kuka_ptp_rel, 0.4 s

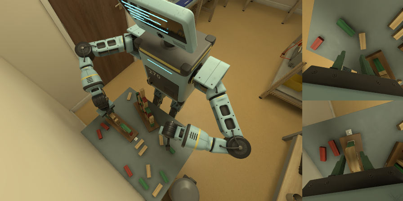R joints 105 37 -116 103 -92 66 -25, 437 -185 106, 0 1 -100, -100 -1 0, 44. L joints 74 58 -83 130 -102 87 91, 291 229 111, -13 -5 -99, 35 -94 0, 44. Torso joints 507. Base. Camera 534 324 1009, -36 -34 -87, -65 76 -3

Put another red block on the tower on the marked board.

R: PTP_REL {A1 4.77, A2 1.14, A3 3.57, A4 -0.58, A5 5.58, A6 5.68, A7 -4.01}
L: PTP_REL {A1 0.00, A2 -0.04, A3 0.00, A4 -0.11, A5 0.03, A6 -0.01, A7 -0.07}
